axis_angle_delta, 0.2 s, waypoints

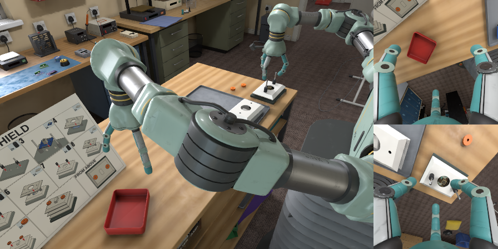R 455 -407 132, 0 1 -100, -13 -99 -1, 74, tips 0 -52 147, 36 21 147, -37 21 147. L 579 328 220, 0 0 -100, 0 -100 0, 142, tips 0 82 147, 71 -41 147, -71 -41 147. Base. Camera 207 631 655, 45 -64 -62, -84 -54 -5

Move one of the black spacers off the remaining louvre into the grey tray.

right position: -0.8 -5.7 -0.3; rotation: -0.95 0.31 -0.07 0.3; gripper: 5.5; thumb: 0.0 0.9 0.0; index: -1.0 -0.6 0.0; middle: 1.1 -0.6 0.0
base: 0.0 0.0 0.0
